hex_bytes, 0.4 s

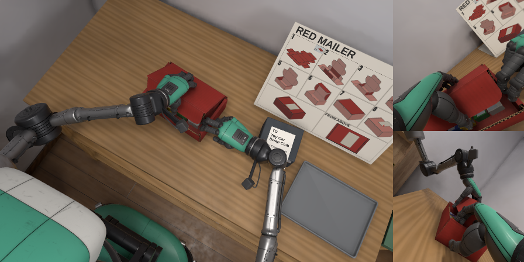R 57 895 319, -53 76 37, -63 -65 43, 44, tips 15 17 124, 24 76 125, 6 76 125, -10 40 66, -22 39 60. L -28 855 417, 12 98 18, -54 21 -81, 93, tips 15 4 125, 21 -103 125, 4 -104 125, -12 -101 121, -28 -98 106. Base. Camera 960, 1 94 34, 100 -2 0

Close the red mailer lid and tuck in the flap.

80484277B800800800B4B8008008008008008008008008008008008008008008008007FF8058008008002FF800800800800800800800800800800800800800800800800800800
